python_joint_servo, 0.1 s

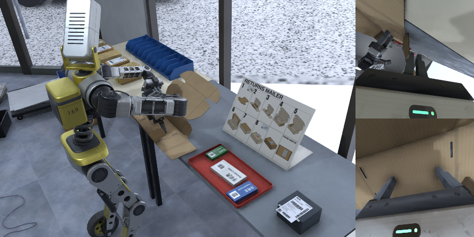R joints 73 16 -105 104 -122 78 -80, 369 -13 816, 18 -2 -98, -9 -100 0, 105. L joints 49 33 -49 39 123 -88 90, 510 208 852, -6 -91 -40, 96 6 -28, 7. Torso joints 436. Base. Camera -350 -1436 1948, 42 71 -57, 83 -55 -7
right.servo_j([1.267, 0.286, -1.824, 1.815, -2.126, 1.353, -1.398])
right.gripper.move(0.105)
left.servo_j([0.850, 0.581, -0.859, 0.679, 2.153, -1.540, 1.568])
left.gripper.move(0.007)
torso.move(0.436)
base.move(0.000, 0.000, 0.000)

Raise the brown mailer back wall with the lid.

right.servo_j([1.258, 0.286, -1.832, 1.805, -2.134, 1.339, -1.403])
left.servo_j([0.831, 0.630, -0.903, 0.806, 2.108, -1.435, 1.559])
left.gripper.move(0.000)
torso.move(0.435)
